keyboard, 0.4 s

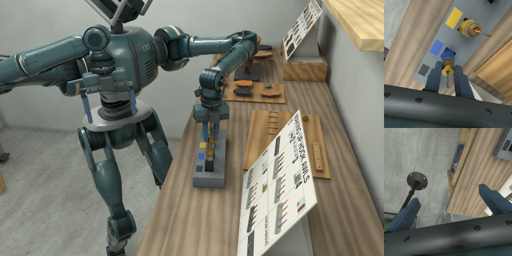R -230 451 901, 8 99 -12, 94 -4 34, 110. L 52 624 1059, 0 100 0, 97 0 23, 23. Base. Camera 1565, -1 48 87, 100 2 0

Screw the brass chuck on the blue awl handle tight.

L> e45 x11
